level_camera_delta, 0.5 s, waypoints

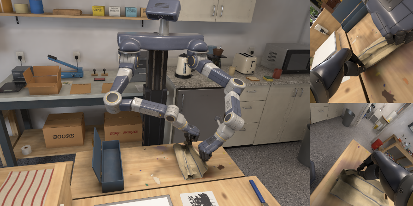R 232 713 988, 8 100 1, 98 -8 20, 0, tips 12 39 125, 20 49 125, 6 45 63, -10 43 56, -22 42 51. L 277 699 833, 7 100 1, 98 -7 20, 0, tips 16 -41 125, 16 -53 126, 6 -45 63, -10 -43 56, -22 -42 51. Base. Camera 777, 2 44 90, 100 -5 0

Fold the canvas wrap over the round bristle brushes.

R461488492503500484500t504515495i499488495m500500501r500500500l501499501 L447478489504500484500t500485494i502515494m500500500r500500500l500500500 B500500500
